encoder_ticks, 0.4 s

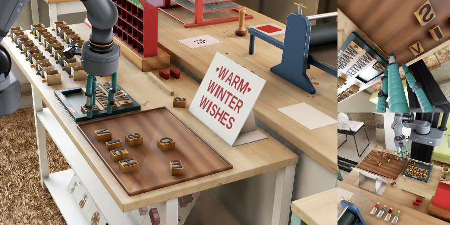R joints 90 -94 25 122 12 40 -26, 363 -71 65, -2 21 -98, 3 -98 -21, 53. Torso joints 731. Base. Camera -115 -1456 766, 41 80 -44, 89 -45 1
3071,976,2338,3440,2183,2501,1748,53,731,0,0,2048

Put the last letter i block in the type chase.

3134,1145,2366,3388,2116,2571,1529,53,730,0,0,2048
